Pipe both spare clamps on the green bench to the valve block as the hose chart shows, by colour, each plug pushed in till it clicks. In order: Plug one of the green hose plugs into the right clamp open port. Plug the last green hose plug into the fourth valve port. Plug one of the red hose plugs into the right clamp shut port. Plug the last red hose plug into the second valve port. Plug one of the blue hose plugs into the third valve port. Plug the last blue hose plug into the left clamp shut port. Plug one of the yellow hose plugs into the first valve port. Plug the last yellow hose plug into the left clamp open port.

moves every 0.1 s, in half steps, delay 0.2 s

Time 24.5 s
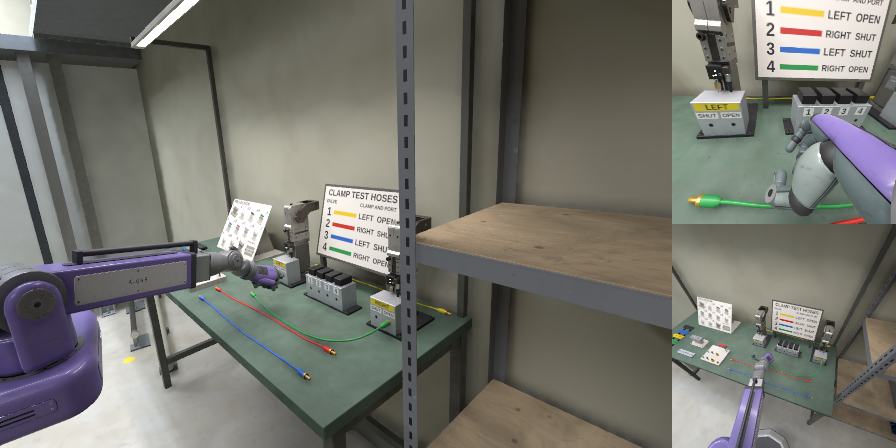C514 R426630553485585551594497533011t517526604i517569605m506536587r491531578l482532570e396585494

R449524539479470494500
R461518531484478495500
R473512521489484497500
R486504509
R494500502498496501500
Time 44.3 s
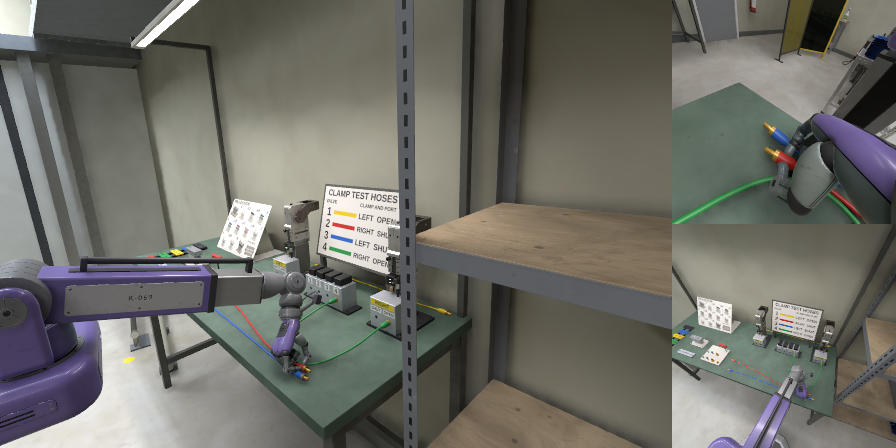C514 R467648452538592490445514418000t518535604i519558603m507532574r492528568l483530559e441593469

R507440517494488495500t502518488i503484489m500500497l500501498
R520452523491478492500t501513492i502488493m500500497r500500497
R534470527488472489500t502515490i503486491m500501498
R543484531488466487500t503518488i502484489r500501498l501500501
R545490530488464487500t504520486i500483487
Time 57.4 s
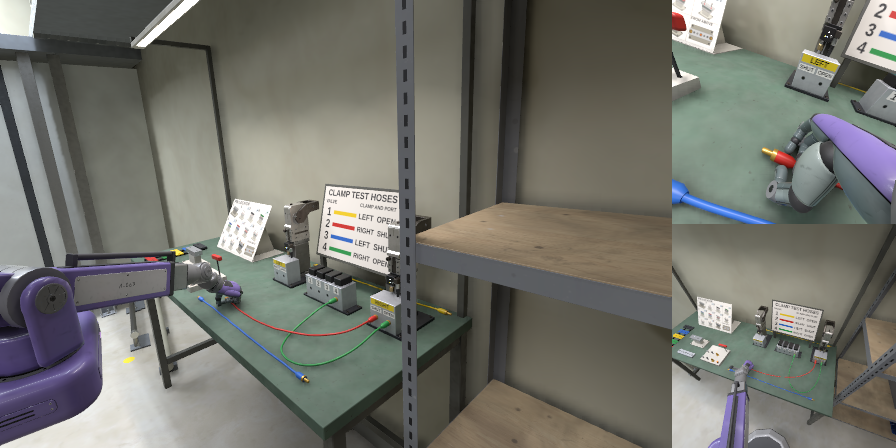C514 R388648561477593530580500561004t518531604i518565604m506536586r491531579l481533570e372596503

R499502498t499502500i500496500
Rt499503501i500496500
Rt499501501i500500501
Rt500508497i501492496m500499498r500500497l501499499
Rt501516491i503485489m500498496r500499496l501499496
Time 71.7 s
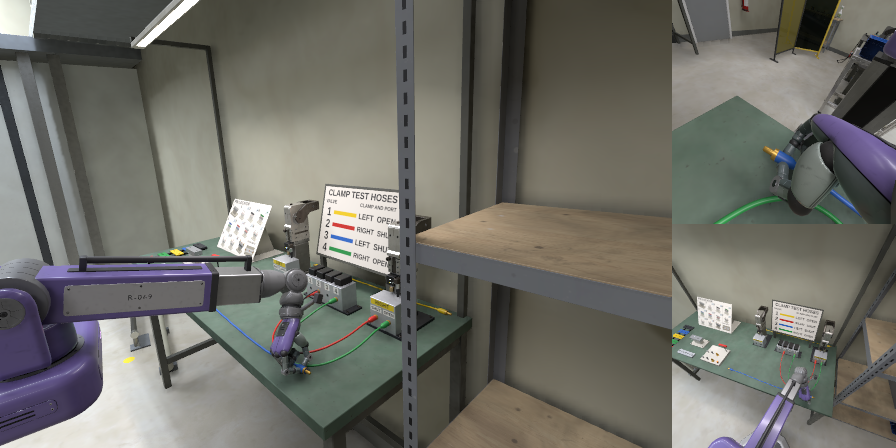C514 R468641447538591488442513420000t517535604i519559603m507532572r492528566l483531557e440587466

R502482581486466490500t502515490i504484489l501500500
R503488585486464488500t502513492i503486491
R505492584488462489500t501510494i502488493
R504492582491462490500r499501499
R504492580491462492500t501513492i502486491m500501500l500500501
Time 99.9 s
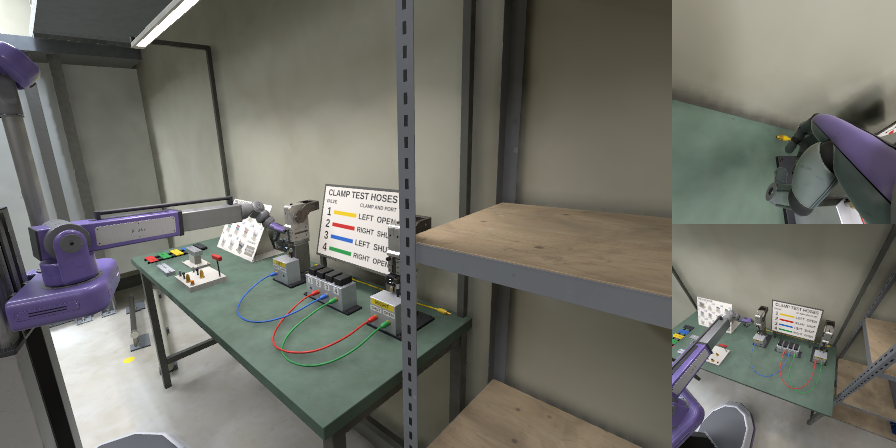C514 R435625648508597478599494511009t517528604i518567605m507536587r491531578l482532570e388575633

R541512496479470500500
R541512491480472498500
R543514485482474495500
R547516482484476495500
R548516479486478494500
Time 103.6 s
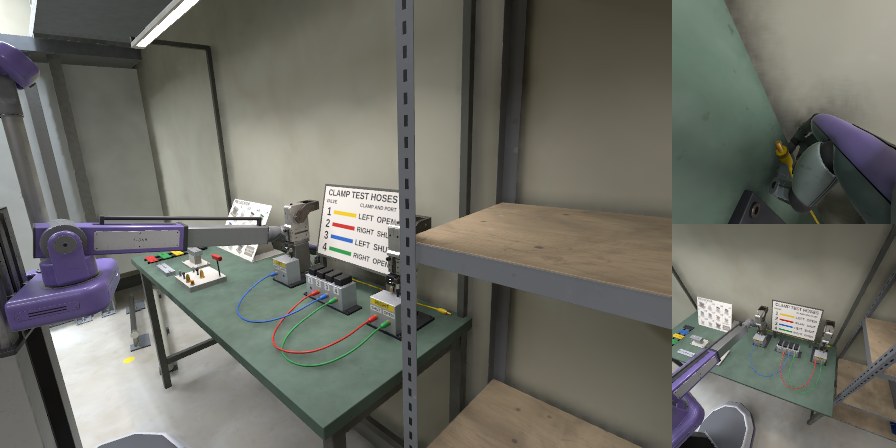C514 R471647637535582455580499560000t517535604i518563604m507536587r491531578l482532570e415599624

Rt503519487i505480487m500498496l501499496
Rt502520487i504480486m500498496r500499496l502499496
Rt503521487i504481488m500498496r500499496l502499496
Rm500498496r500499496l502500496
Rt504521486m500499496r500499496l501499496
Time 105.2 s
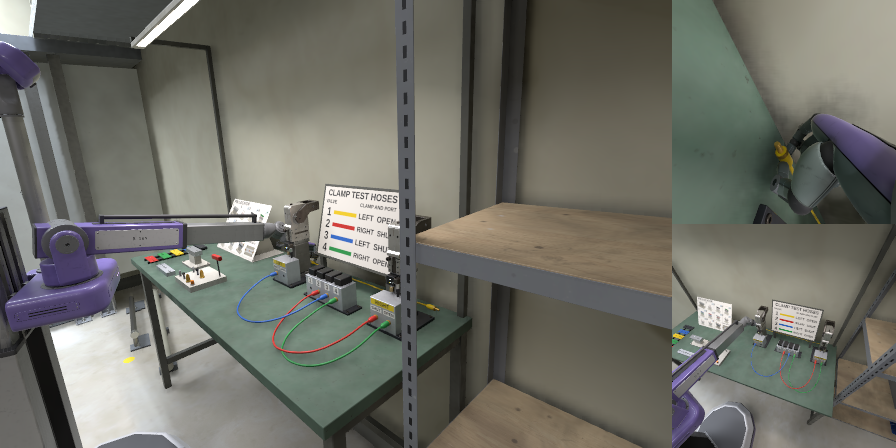C514 R460644648531585458580500560000t518536604i519561603m507531570r492528565l483531556e405594633

R432440558521502514500t501513492i502488494m500501500
R439424548524502518500t502516490i503486492
R450408536527502519500t502518489i503484490r500501499
R458398527527502519500t503520487i504482488
R463392522527504519500t503522485i504481486
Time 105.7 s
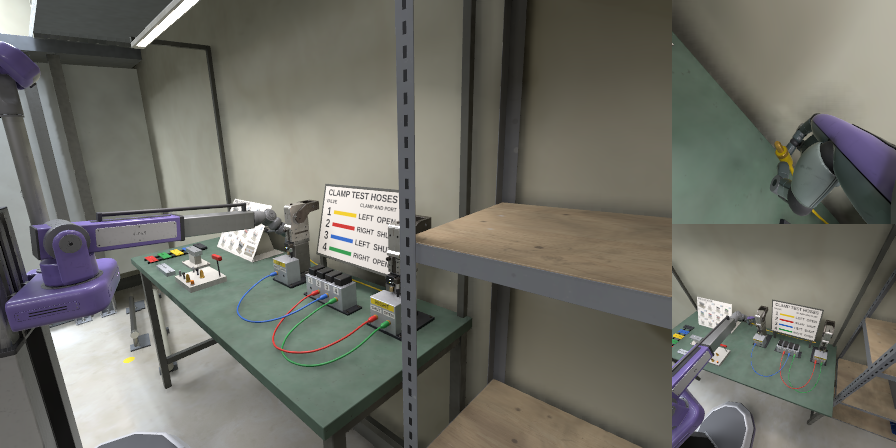C514 R443631664520594473581500559000t518536603i519561604m507532569r492528564l483531555e395578639

R466390519529504518500
R467390516529504518500i504481486
R469392514527504519500
R469392514526504517500
R466394512526504517500
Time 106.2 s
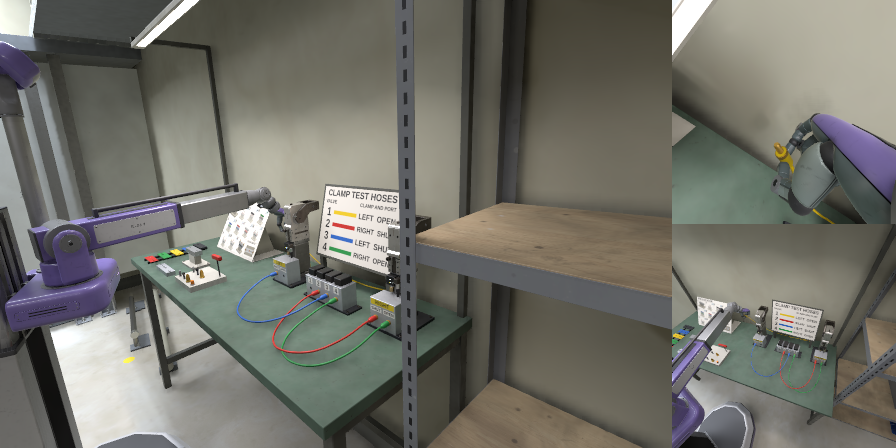C514 R433605671504600496583499556000t517536604i519560603m507532569r492529564l483531556e393554634

R466394511526506515500
R466392511526510515500
R465392509525512513500
R462394505524514511500
R461394504524516509500t504520486i504483489
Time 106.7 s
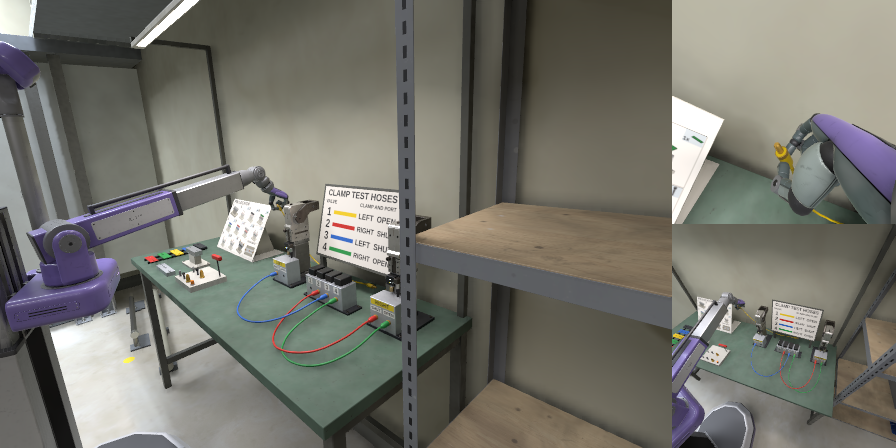C514 R424579675491598518586498551000t517536604i519560603m507532569r492529564l483531556e389533630

R461394502523516508500t503518487i503485490
R460392500523518508500t503516489i503487492
R457392496521522506500i503486491
R458394494521524506500t503514491i502488493
R458394492520526504500t503517489i503486491
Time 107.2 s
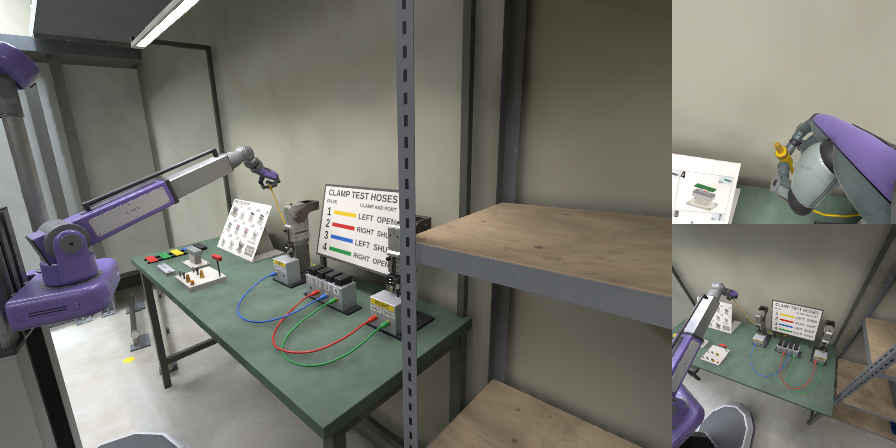C514 R414552677489591539593496537000t517536604i519561603m507532569r492529564l483531556e379514625

R457396490520528504500t503519487i504484490
R455396491520528502500t503521485i504482488
R455394491520530502500t503522484i504481487
R455394489520530502500
R457394488518530505500
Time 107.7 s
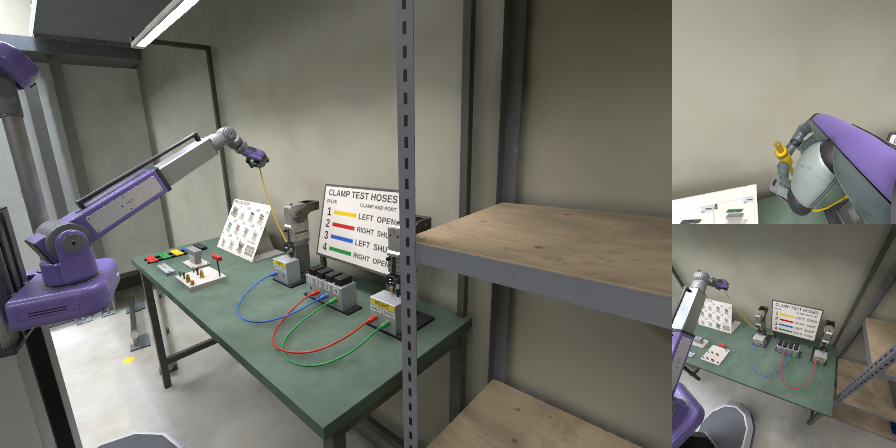C514 R404526676497583556599495513000t518536604i519560603m507532569r492529564l483531556e363496623

R457396488518530503500
R459400490518530503500
R462406491518528503500
R470426492513520502500
R479448494509514501500
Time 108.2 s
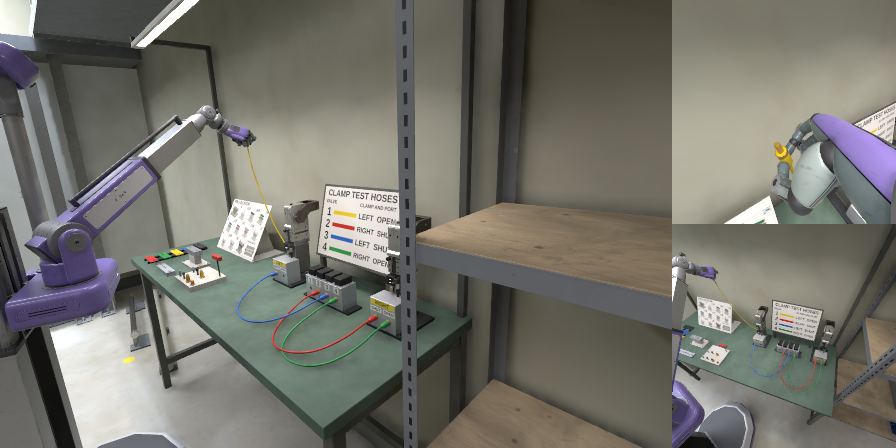C514 R394500674511573567599498486000t518537603i519560603m507532569r492529564l483531556e349478624

R490474495
R495490497502502499500t503518488i503484490
Rt503514491i502489493m500499499r500500498l500500499
Rt502510494i501492496
R501498496l500500501
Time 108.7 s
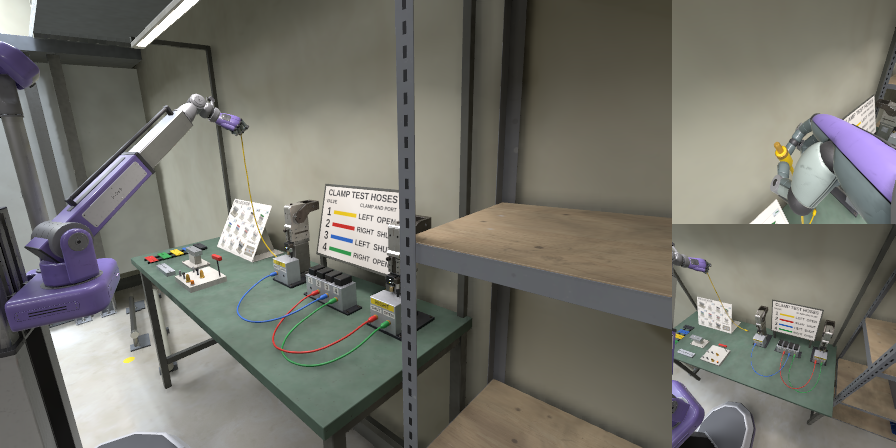C514 R390491674516570570597500477000t518536604i519560604m507532569r492529564l483531556e345473624

Rm500501501
hold
R500498494
hold
hold
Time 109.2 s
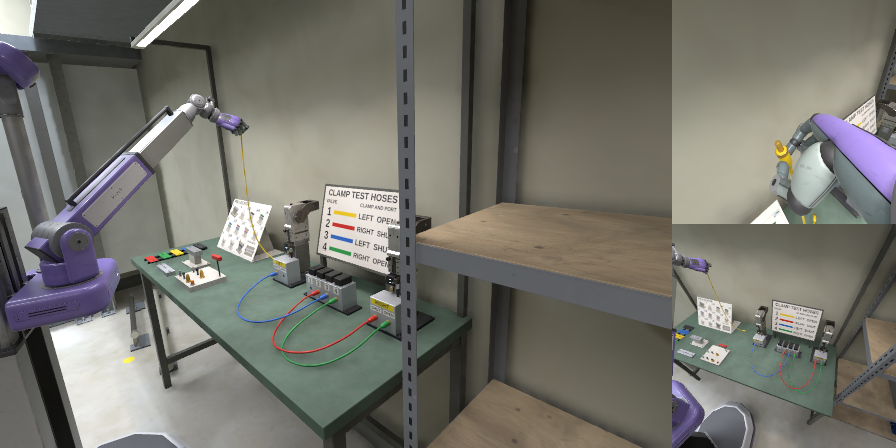C514 R390491674516569570597500477000t518536603i518561604m507532570r492529563l483531556e345473624

hold
hold
hold
hold
hold
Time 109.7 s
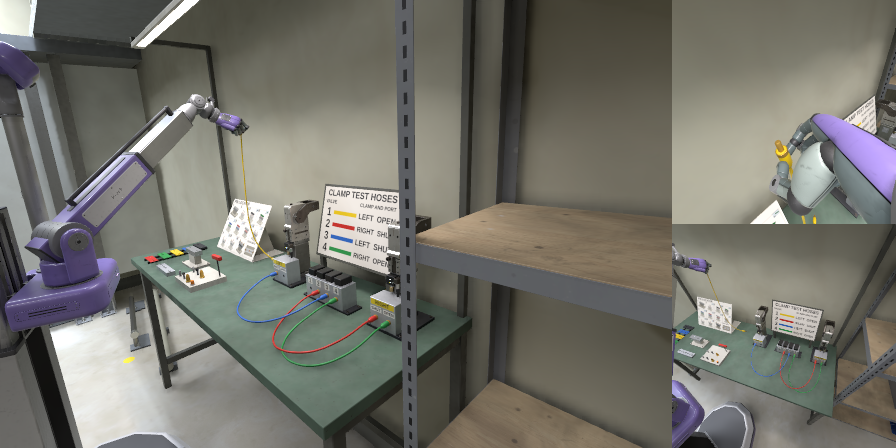C514 R390491674516570570597500477000t518536603i518561604m507533570r492529563l483531556e345473624

hold
hold
hold
hold
hold
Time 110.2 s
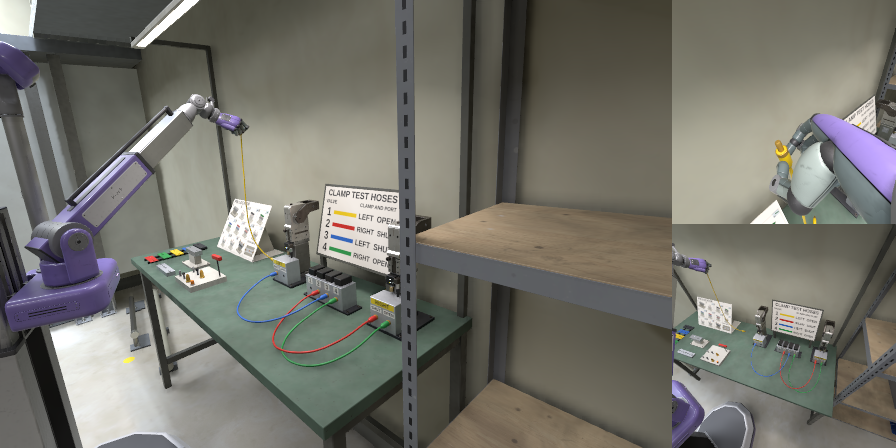C514 R391491674516570570597500477000t518536603i518561604m507533570r492529563l483531556e345473624

hold
hold
hold
hold
hold
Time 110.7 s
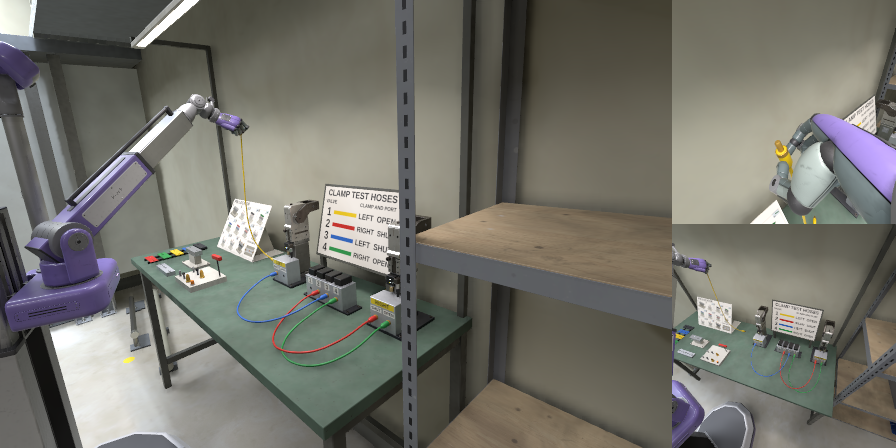C514 R391491674516570570597500477000t518536603i518561604m507533570r492529563l483531556e345473624

hold
hold
hold
hold
hold
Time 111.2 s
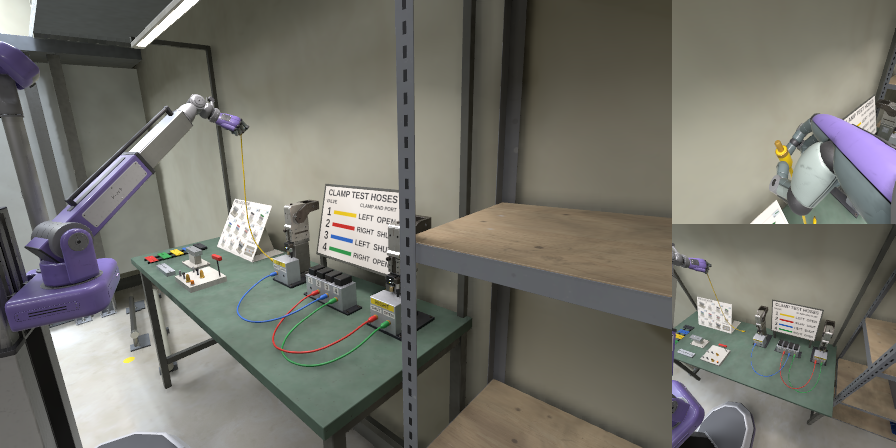C514 R390491674516570570597500477000t518536603i518561604m507533570r492529563l483531556e345473624

hold
hold
hold
Rt501510495i502491495r499500500
hold
R502500485500504500500
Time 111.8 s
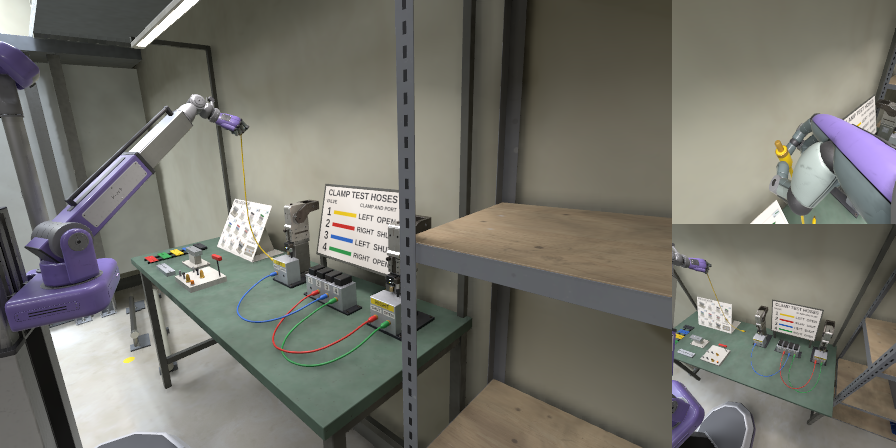C514 R390491674516570570597500477000t518536603i518561604m507533570r492529563l483531556e345473624

R503504468501510502500
R505508442499518504500
R506512419497526505500
R509516401497534505500t501511494i502490494
R511518392497536505500t501513492i502487492l501500501
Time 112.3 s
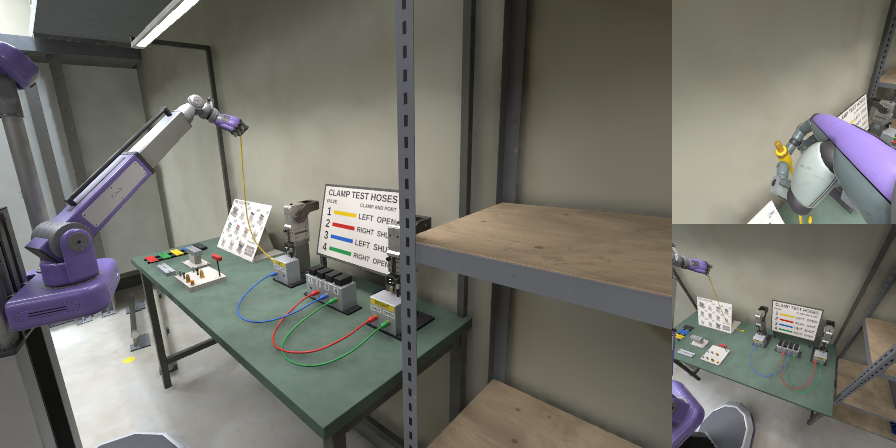C514 R391492668520570569596501471000t518536603i519561604m507533570r492529564l483531556e344474621

R510518390497538505500t501515491i502485491
R510520388495538506500t502517489i503484489
R510522390496538507500t503520488i504482488
R513524391496538507500t503521486i503481486
R513530393496536507500
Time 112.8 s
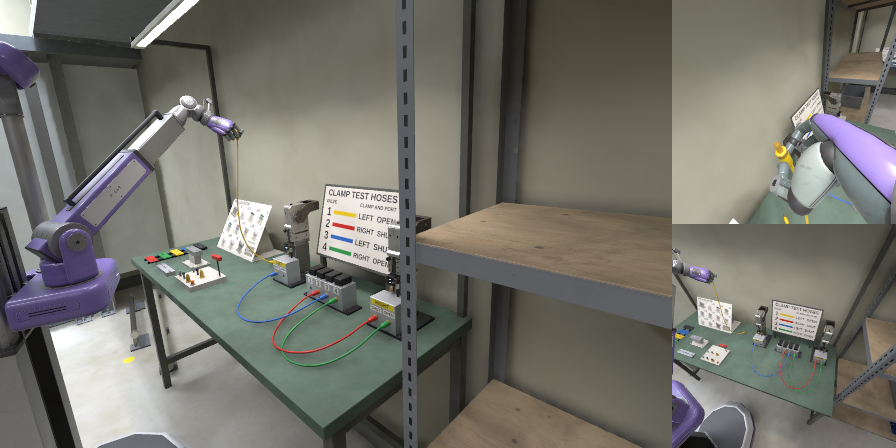C514 R394497642536572559583504444000t517536603i520560604m507533570r492529564l483531556e341477609

R512536396496534507500
R513542398497534509500t504522485
R514548402499534511500
R515554405500532513500
R516560407498530513500
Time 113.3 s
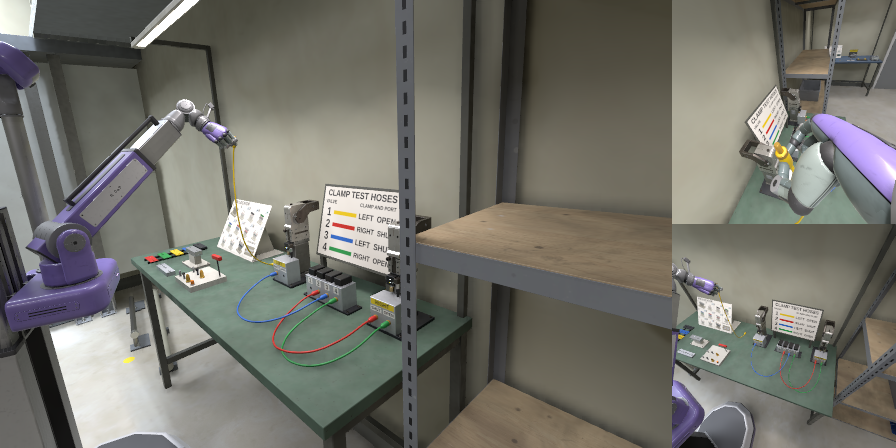C514 R398507613548576544560508420000t517536604i519560603m507533570r492529564l483531556e344485595

R517566413498528515500
R516572416501526516500
R517576419501524516500
R517578419501522516500
R516578424503522516500
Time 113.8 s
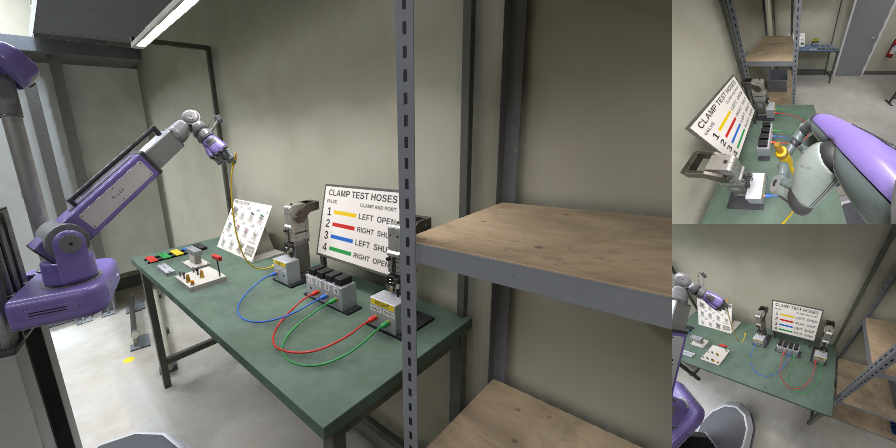C514 R402524592547582533538515409000t517536604i519560603m507533570r492529564l483531556e352496583

R517580426503522518500
R518580428503522518500
R518582430503522518500
R519586433503520518500
R520588437504520520500
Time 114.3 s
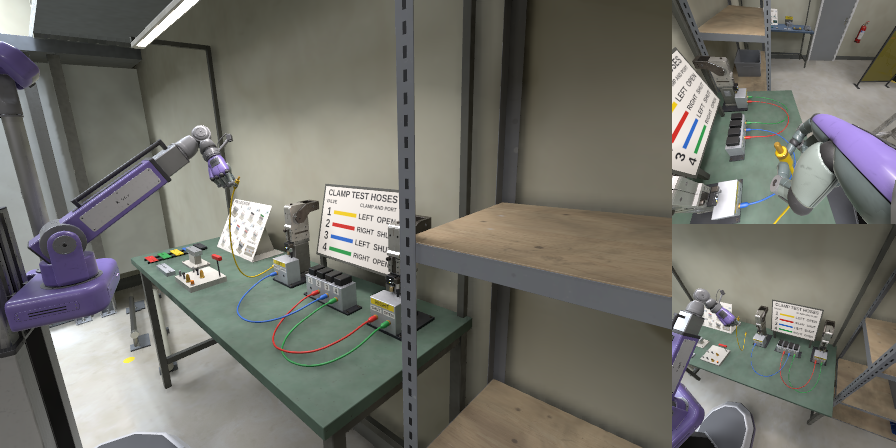C514 R406545573541587527517522404000t518536604i519560603m507533570r492529564l483531556e362510571

R522590441504518520500
R523592445504518520500
R523594451506516519500
R526598454506516521500
R526598461506514521500
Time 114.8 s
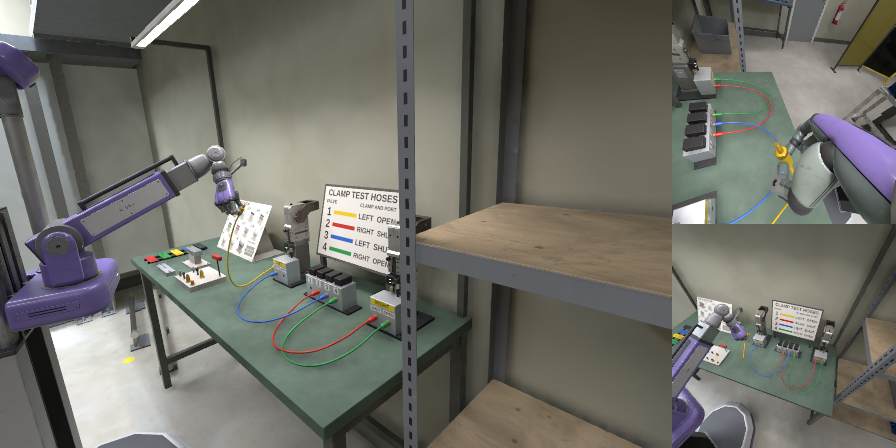C514 R411569559530592525497527404000t518536604i519560603m507533570r492529564l483531556e374527561

R527600465507514523500
R527600471509512522500
R530602476511510522500
R529602479510510520500
R530604480510510520500
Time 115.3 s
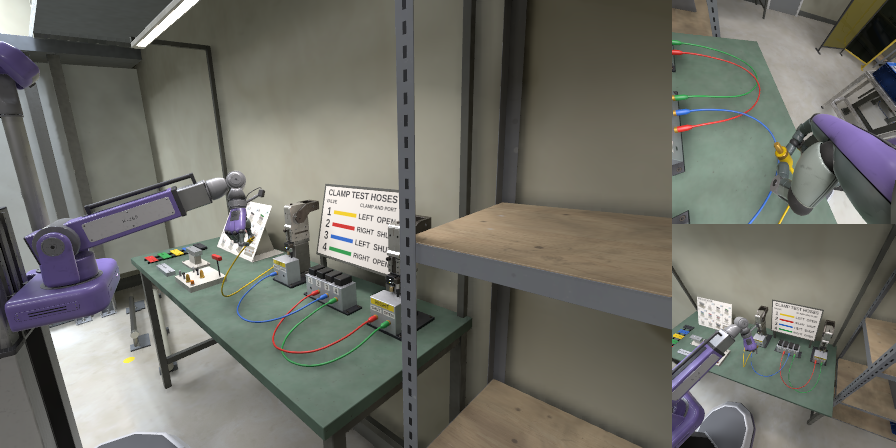C514 R418595550515595529481531407000t517536604i519560603m507533570r492529564l483531556e391545553

R530604480511510522500
R530604480511510522500
R530600482509508522500
R527592485508508520500
R524578489508506519500
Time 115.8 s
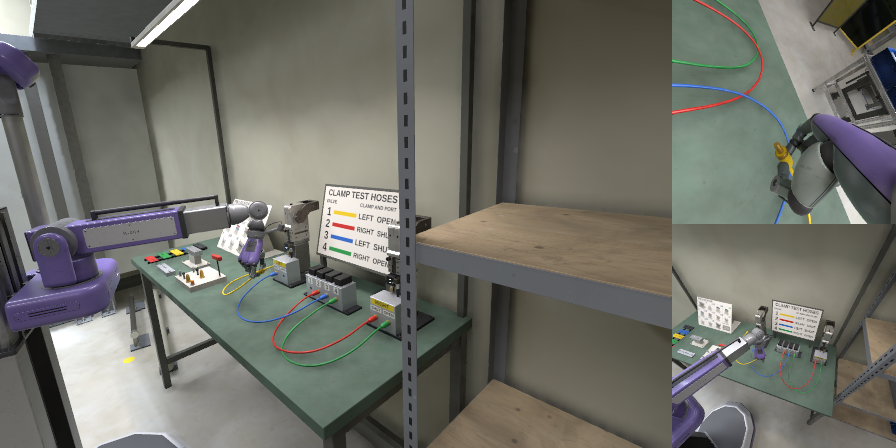C514 R425622546500593537466535412000t518536604i519560603m507533570r492529564l483531556e408567546

R518560490507506517500
R517550493507504517500
R517546493507504515500
R515542495507502515500t503518488i503485491r500500498
R513536496506502513500t502513492i502489494m500499499l500500499
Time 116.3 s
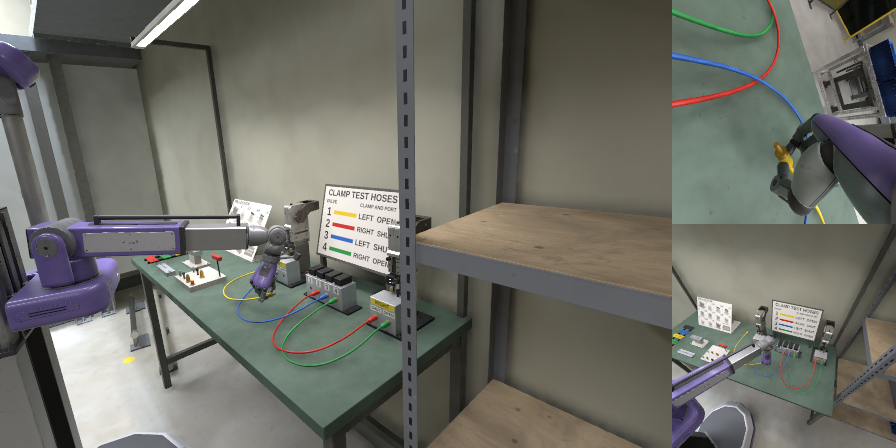C514 R430638544488590542457534416000t518536604i519560603m507533570r492529564l483531556e420580542

R508524498505502509500t501507496i501495497m500500499r500500499
R503510497t499500500i500500499m500500501r500500501l500500501
Rt500499500i500500499m500500501r500500501l500500501
Ri500500499
Rt500499500i500499500
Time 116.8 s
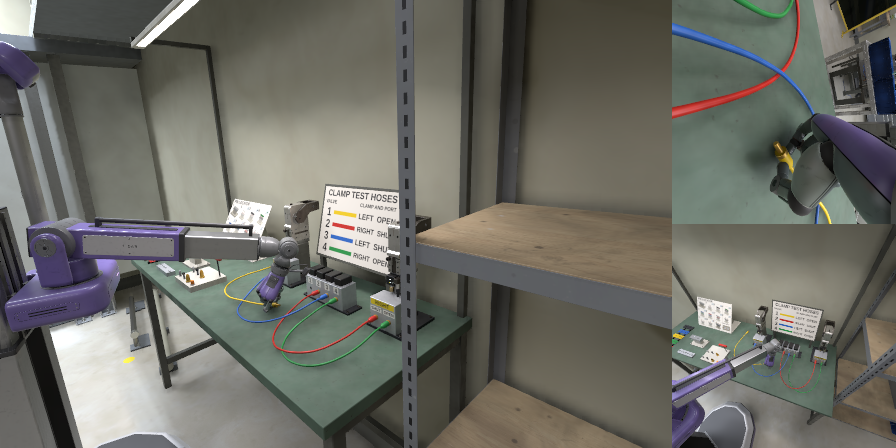C514 R432646544481586547452533419000t517536604i518562604m507532570r492529564l482531556e428588539

Rt500498500i500501500m500500501
Rt499494500i499504501m500501502r500500502l500500502
Rt499492500i499506501m500500506r500501505l500500505
Rt500494500m500502510r500501505l500500507
Rt501499500i500501501m500501506r499502510l500501510
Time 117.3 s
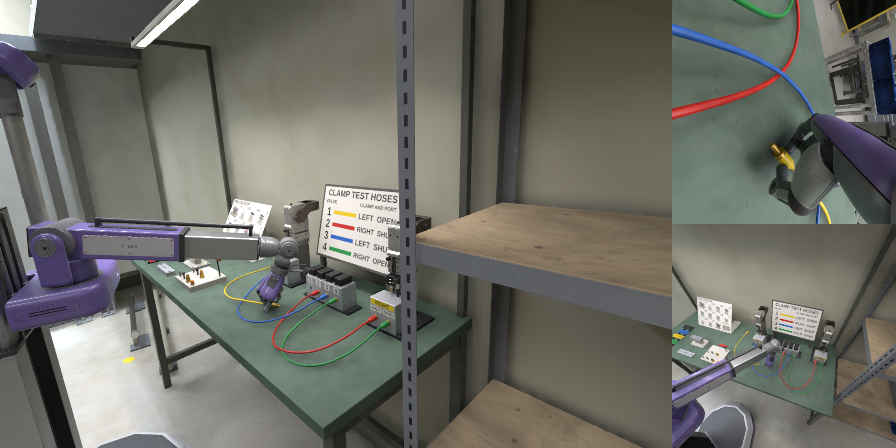C514 R432646544481586547453533419003t517531604i518565604m507533571r492529565l482531557e428588539

R498494499497500497500t501499500i500501501m499503509l500500505
R498486501492498494500i500501500m499502507r499502507l501500506
R498478501487498491500m499502507r500501503l500500504
R498474501482498489500m500501503l500501504
R496476499479498486500m500501502
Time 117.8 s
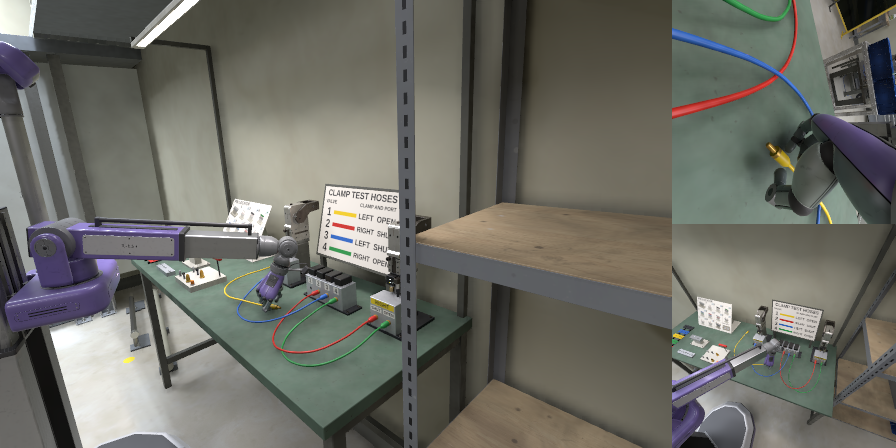C514 R432644544483588543454532417011t518526604i518569605m506535584r491531577l482531567e426585542

R492480500478498482500l500501502
R486486502476496478500
R482488501475496472500
R480488502472496471500
R482490501472496471500
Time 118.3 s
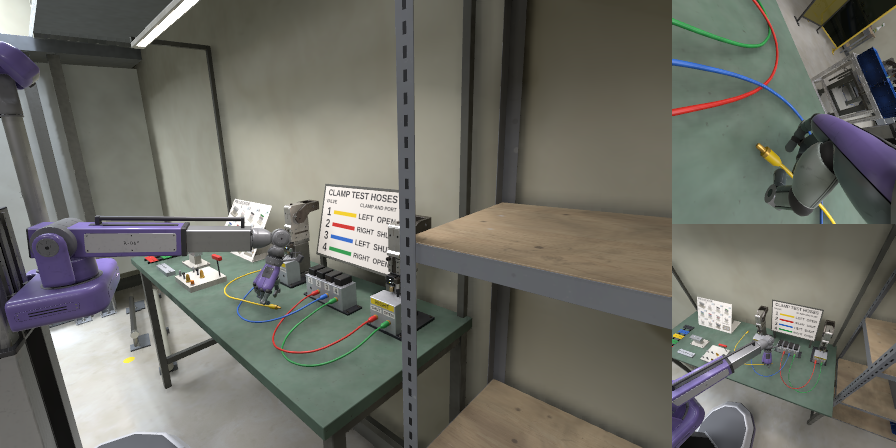C514 R431640543496597526460522411012t518526604i518569605m506536587r491531578l482532570e415581551

R482490501472496471500
R482490501472496471500
R482490501472496471500
R482490503475496472500
R484492503478496477500
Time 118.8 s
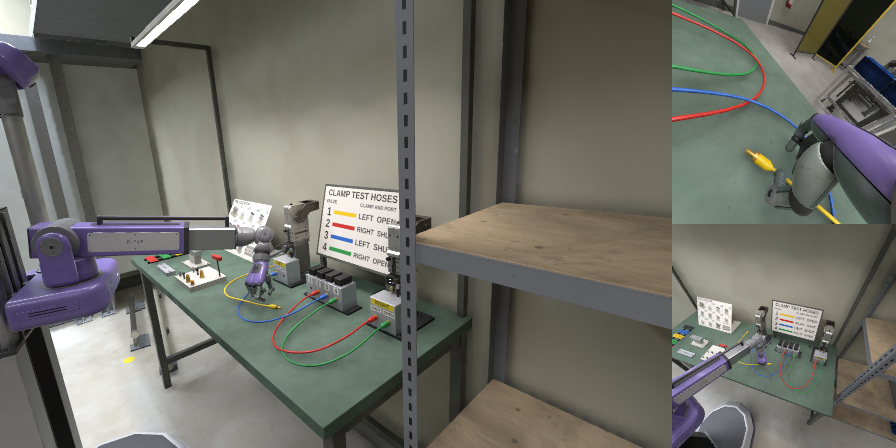C514 R428638543521598502467509406012t518526604i518569605m506536587r491531578l482532570e398583561

R487494500484498482500
R495496497491500490500
R498498499496500495500
hold
R499500498500500500500
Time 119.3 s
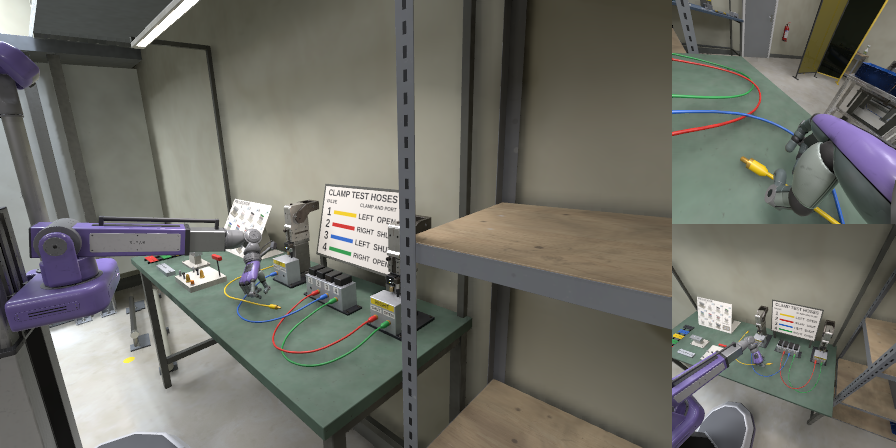C514 R425636543536593489470500405012t518526604i518569605m506536587r491531578l482532570e390586565

hold
R501500498
R511508496500504500500
R524520495500508500500
R533532492500510500500
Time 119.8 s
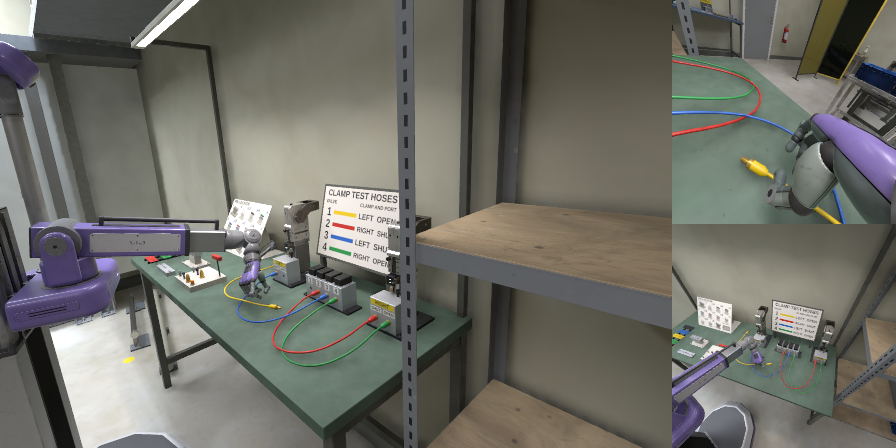C514 R426636543536593489470500405012t518526604i518569605m506536587r491531578l482532570e391587565

R536538493500510500500
R527536494500508500500
R515532495
R505528496500502500500
R501524498
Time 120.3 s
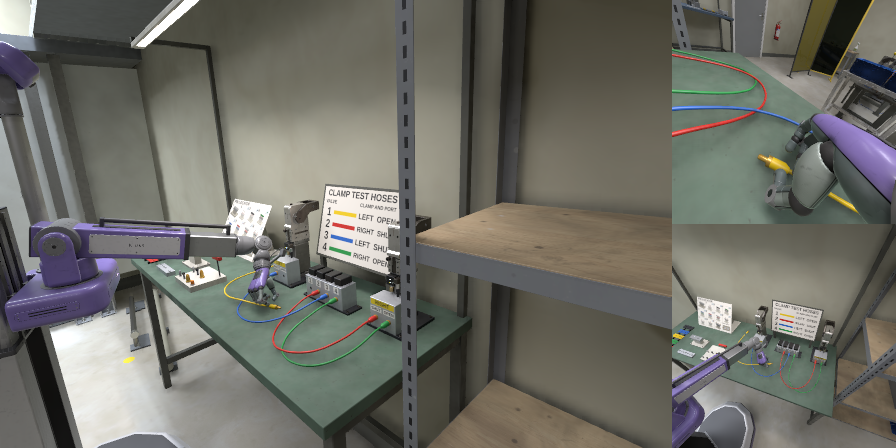C514 R433645542535593486463500407012t518526604i518569605m506536587r491531578l482532570e401595566

R499514498
R498506501502500499500t500501500
Rt500504500i500497501
Rt499505500
Ri500497501
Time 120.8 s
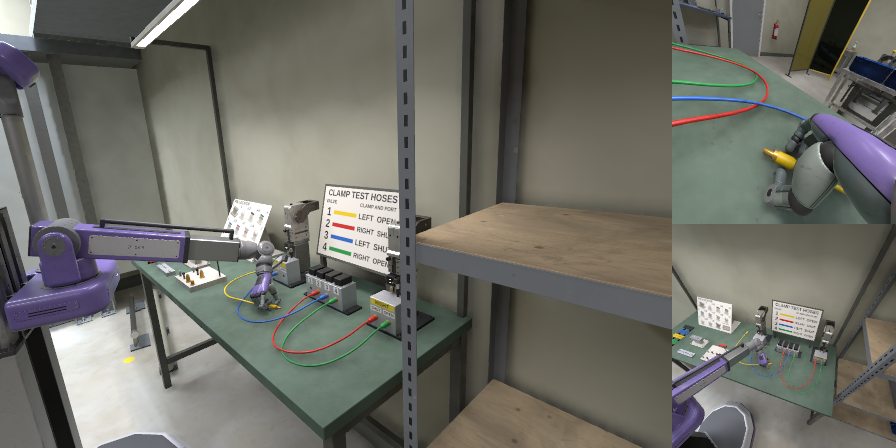C514 R434648541535593485462500407011t518526604i518569604m506536587r491531578l482532570e401597566

Rt499503500i500496500
Ri500496500
Rt499502500i500496500
Ri500496500
Rt499503501i500496500
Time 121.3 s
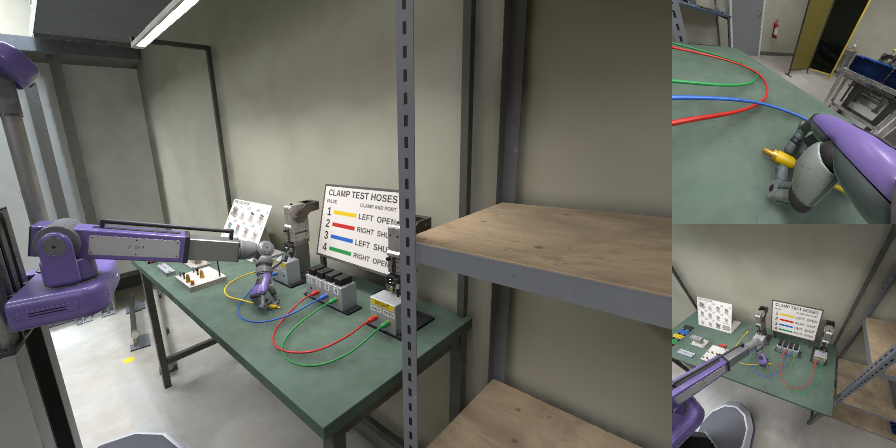C514 R433649542535593486462500407003t518531603i518563604m506536587r491531578l482532570e401597566

Ri500501501
Rt500504498i501496498m500500499
Rt501513493i503488492m500499496r500499496l501500497
Rt502520488i504480486m500498496l502499496
Rt502520488i503480485m500498496r500499496
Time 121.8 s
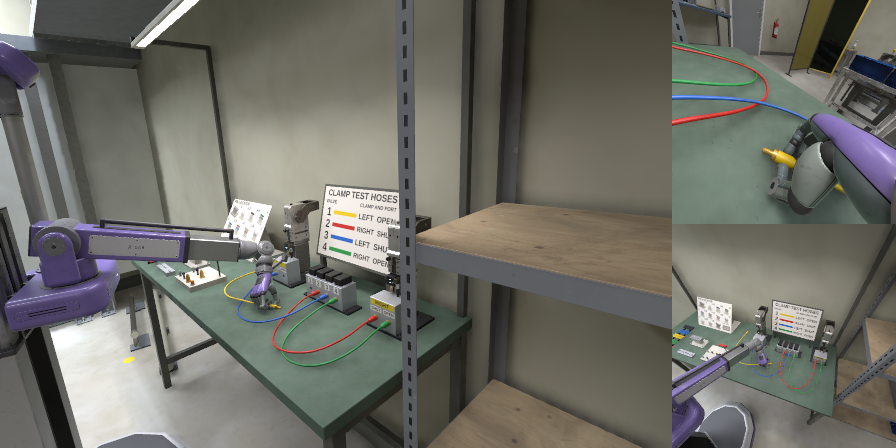C514 R433649542535593486462500407000t518534603i519561604m506536586r491531578l482532570e401597566

Rt502522487i501480485m500498496r500499496l502499496
Ri503480486m500498496r500499496l501499496
Rm501499496r500499496
Rm501499496r500499496l501499496
Ri504480484m500499496r500499496
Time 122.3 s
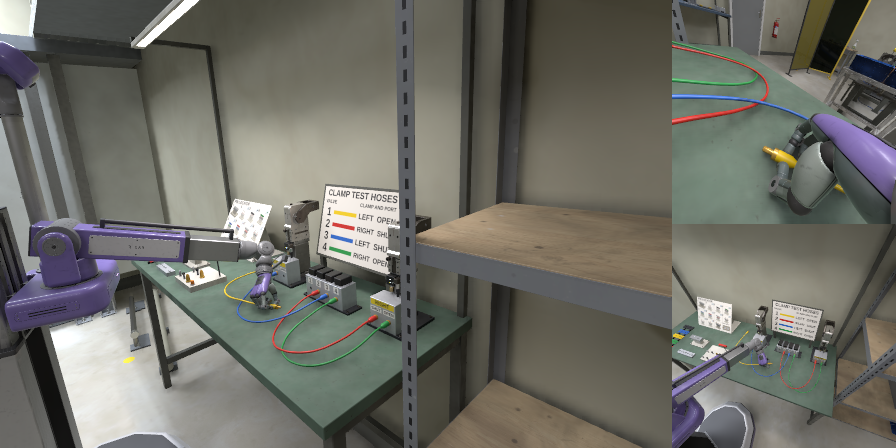C514 R434649542535593486462500407000t518535603i519559603m506533580r492530572l483530563e401597566

R499502496m500499496r500499496l501500497
R497488497m500499496r500499496
R496470499
R496448501499496498500t502520486i504480485m500500497r500500496l500501499
R497438503498490494500t502516490i503484489m500500497r500500496l500501498
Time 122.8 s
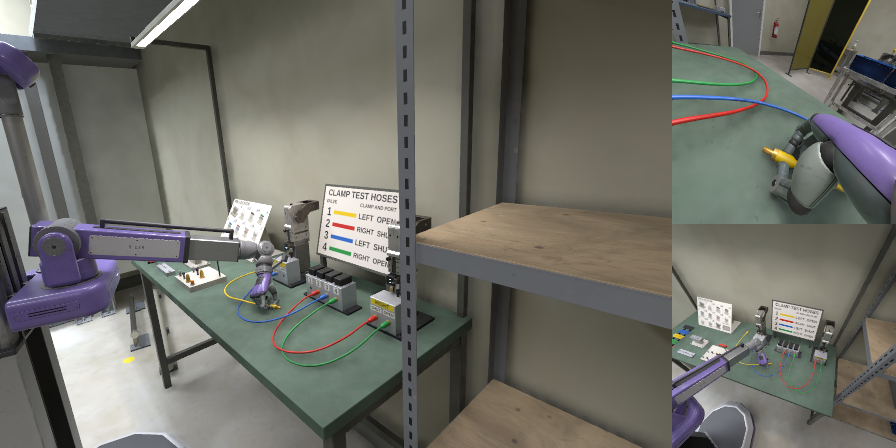C514 R433647542535593486462500407000t518536604i519559604m507532574r492528568l484530559e401595565

R503448503497480490500t501511494i502488493m500500496r500500496
R511466503498472486500t501509495i502490494r500500496l500501498
R517480501499468484500t501510494i502488493l500501500
R519488500499466482500t502513492i503486491m500501500l500500501
R520490502497464484500t502515491i503483489r500501499
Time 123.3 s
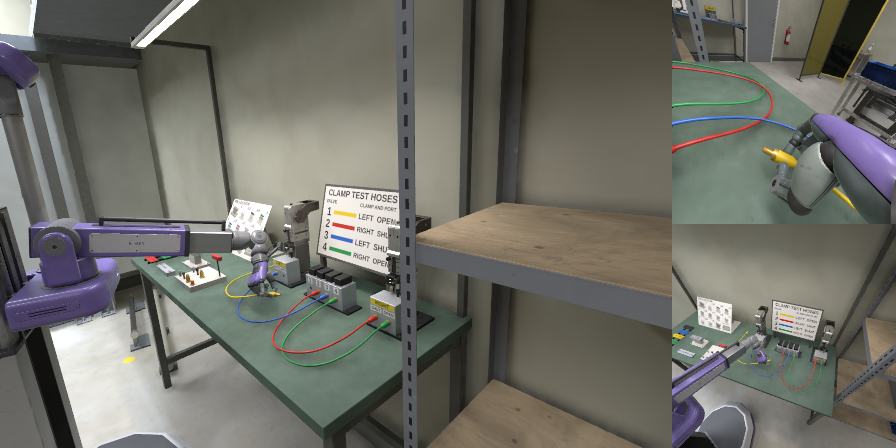C514 R435636543543590491476501403000t518536604i519560604m507532569r492528564l483531556e393587564

R520490502498464486500t502517489i504482487
R521490502500464492500t503519487i505480485l501500501
R521492502498462494500t503521485i505479483
R521492502498462501500t503521486
R521494500499462504500
